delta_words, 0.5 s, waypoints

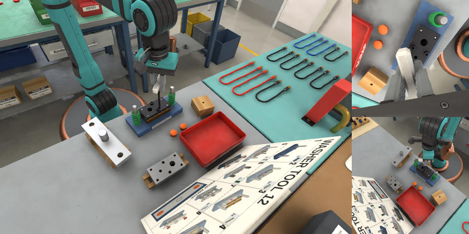R -32 407 451, 3 100 0, -98 3 20, 15. Camera 575, 5 77 63, 100 -6 0

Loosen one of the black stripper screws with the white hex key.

R up 2 near 1 ccw 2 close 15
